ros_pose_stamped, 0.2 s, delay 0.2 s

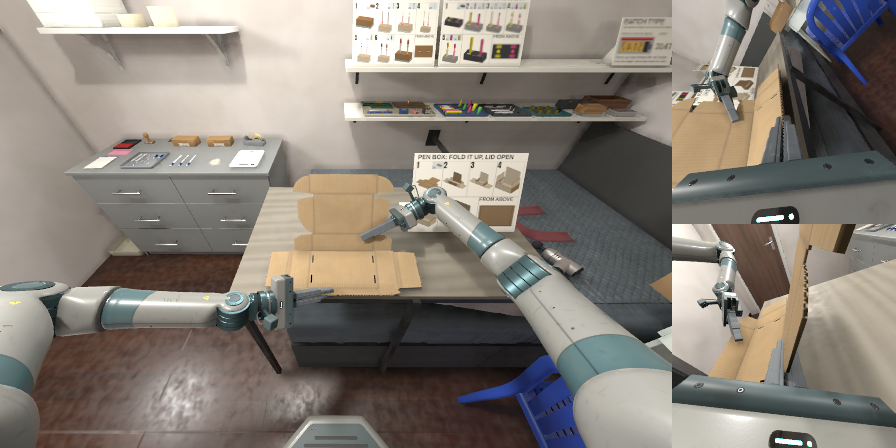R 670 -96 86, -22 88 -42, 89 0 -46, 3. L 484 22 38, 39 -85 -36, -68 0 -73, 2. Base. Head 0 43. Camera 139 0 639, 73 0 -68, 0 -100 0
right_pose: {position: {x: 0.6697, y: -0.0960, z: 0.0857}, orientation: {x: -0.677, y: -0.502, z: -0.208, w: 0.497}}
right_gripper: {position: 0.0027}
left_pose: {position: {x: 0.4839, y: 0.0225, z: 0.0379}, orientation: {x: 0.429, y: -0.704, z: 0.562, w: 0.066}}
left_gripper: {position: 0.0020}
base: {forward: 0.0000, left: 0.0000, turn_left: 0.000}
head: {pan: 0.001, tilt: 0.749}

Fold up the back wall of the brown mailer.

right_pose: {position: {x: 0.6811, y: -0.0955, z: 0.0674}, orientation: {x: -0.665, y: -0.529, z: -0.244, w: 0.468}}
right_gripper: {position: 0.0004}
left_pose: {position: {x: 0.5124, y: 0.0225, z: 0.0410}, orientation: {x: 0.530, y: -0.678, z: 0.471, w: 0.194}}
left_gripper: {position: 0.0004}
head: {pan: 0.000, tilt: 0.750}
